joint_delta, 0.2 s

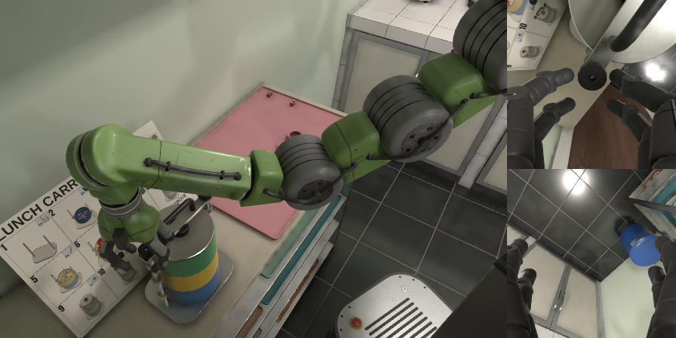R joints 32 -26 81 54 125 141 29, 409 -397 201, 0 0 -100, 42 91 0, 126, tips 18 -74 147, 18 74 147, -18 74 147, -18 -74 147. L joints 71 48 0 67 116 152 100, 270 735 247, 0 0 -100, -57 -82 0, 36, tips 18 26 147, 18 -26 147, -18 -26 147, -18 26 147. Torso joints 835. Base. Camera -148 760 859, 59 -37 -72, -53 -85 0

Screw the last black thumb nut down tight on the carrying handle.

Ri500500500m500500500r500500500 L500498498502505494505501t500500500i500500500m500500500r500500500 B500500500
